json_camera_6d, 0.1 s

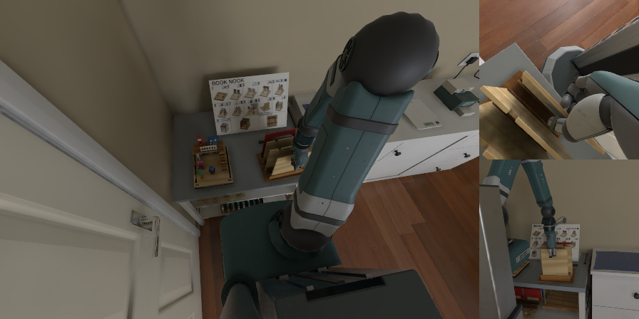R 229 -27 820, -18 -11 98, 23 96 15, 7, tips 17 49 121, 23 70 100, 5 72 105. Base. Head -10 61. Camera 1652, 0 -49 -87
{"arm": {"position": [0.229, -0.027, 0.820], "rotation": [0.956, -0.255, 0.145, 0.234, 0.961, 0.148], "gripper": 0.007, "thumb": [0.017, 0.049, 0.121], "index": [0.023, 0.070, 0.100], "middle": [0.005, 0.072, 0.105]}, "base": [0.000, 0.000, 0.000], "head": [-0.167, 1.058]}

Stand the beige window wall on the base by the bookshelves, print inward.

{"arm": {"position": [0.230, -0.028, 0.820], "rotation": [0.956, -0.255, 0.145, 0.234, 0.961, 0.148], "gripper": 0.001, "thumb": [0.019, 0.060, 0.115], "index": [0.023, 0.070, 0.100], "middle": [0.005, 0.072, 0.105]}, "base": [0.000, 0.000, 0.000], "head": [-0.164, 1.058]}
